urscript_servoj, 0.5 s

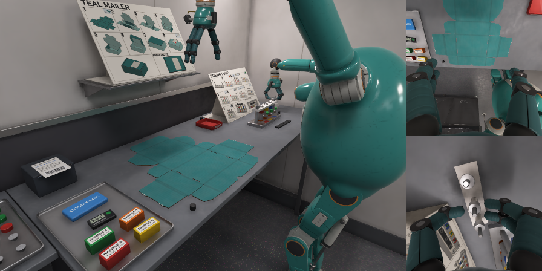R joints 59 71 -48 70 -97 90 19, 501 -488 66, -1 -2 -100, -99 16 1, 32, tips 0 -25 130, 12 24 131, -12 24 130. L joints -14 145 28 79 -39 95 -78, 395 378 398, 1 1 -100, 0 -100 -1, 126, tips 0 75 145, 12 -74 147, -12 -74 147. Torso joints 487. Base. Camera -129 1036 461, 58 -72 -38, -78 -63 0
servoj([1.0384, 1.2440, -0.8390, 1.2130, -1.6957, 1.5743, 0.3244]) # right
rq_move(191) # right
set_thumb([0.000, -0.025, 0.130]) # right
set_index([0.012, 0.024, 0.131]) # right
set_middle([-0.012, 0.024, 0.130]) # right
servoj([-0.2423, 2.5360, 0.4816, 1.3835, -0.6784, 1.6520, -1.3661]) # left
rq_move(0) # left
set_thumb([0.000, 0.075, 0.145]) # left
set_index([0.012, -0.074, 0.147]) # left
set_middle([-0.012, -0.074, 0.147]) # left
set_torso([0.487])
set_base([0.000, 0.000, 0.0000])

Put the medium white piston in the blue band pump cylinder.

servoj([1.0323, 1.2414, -0.8404, 1.2125, -1.6980, 1.5659, 0.3250]) # right
rq_move(223) # right
set_thumb([0.000, -0.019, 0.130]) # right
set_index([0.012, 0.014, 0.131]) # right
set_middle([-0.012, 0.014, 0.131]) # right
